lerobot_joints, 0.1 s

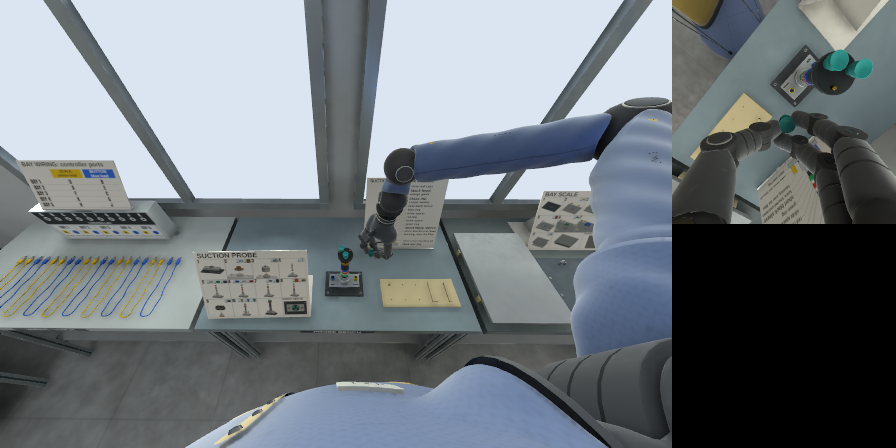R joints 92 50 -109 128 -71 -11 135, 577 -226 270, 4 7 -100, 86 50 7, 0, tips 0 -14 175, 15 18 179, -15 -3 173. Torso joints 934. Base. Head -9 48. Camera 135 -20 948, 66 -10 -75, -16 -99 0
{"j1.pos": 92.4, "j2.pos": 50.2, "j3.pos": -109.2, "j4.pos": 127.8, "j5.pos": -70.8, "j6.pos": -11.0, "j7.pos": 135.0, "grip.pos": 0, "thumb_x.pos": 0.0, "thumb_y.pos": -13.9, "thumb_z.pos": 175.0, "index_x.pos": 15.2, "index_y.pos": 18.4, "index_z.pos": 178.5, "middle_x.pos": -15.2, "middle_y.pos": -3.1, "middle_z.pos": 172.6, "t1.pos": 934.1, "forward.pos": 0.0, "left.pos": 0.0, "turn_left.pos": 0.0, "pan.pos": -9.0, "tilt.pos": 48.1}

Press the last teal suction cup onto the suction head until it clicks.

{"j1.pos": 93.1, "j2.pos": 45.9, "j3.pos": -107.4, "j4.pos": 126.8, "j5.pos": -72.1, "j6.pos": -9.9, "j7.pos": 148.8, "grip.pos": 0, "thumb_x.pos": 0.0, "thumb_y.pos": 6.4, "thumb_z.pos": 164.7, "index_x.pos": 15.2, "index_y.pos": -7.8, "index_z.pos": 167.4, "middle_x.pos": -15.2, "middle_y.pos": -9.5, "middle_z.pos": 169.3, "t1.pos": 933.9, "forward.pos": 0.0, "left.pos": 0.0, "turn_left.pos": 0.0, "pan.pos": -8.9, "tilt.pos": 48.1}
